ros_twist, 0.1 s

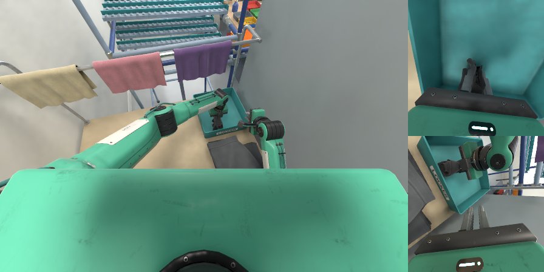R 535 -224 263, 78 12 -62, 61 9 79, 13. L 649 -88 70, 0 1 -100, 25 -97 -1, 17. Base. Head 0 62. Camera 120 -2 831, 47 0 -88, 0 -100 0

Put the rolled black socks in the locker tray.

right_twist: {linear: {x: 0.000, y: 0.000, z: 0.000}, angular: {x: 0.00, y: 0.00, z: 0.00}}
right_gripper: {position: 0.013}
left_twist: {linear: {x: -0.011, y: 0.040, z: -0.033}, angular: {x: 0.00, y: 0.00, z: 0.00}}
left_gripper: {position: 0.014}
cmd_vel: {linear: {x: 0.000, y: 0.000}, angular: {z: 0.00}}
head: {pan: 0.00, tilt: 0.00}
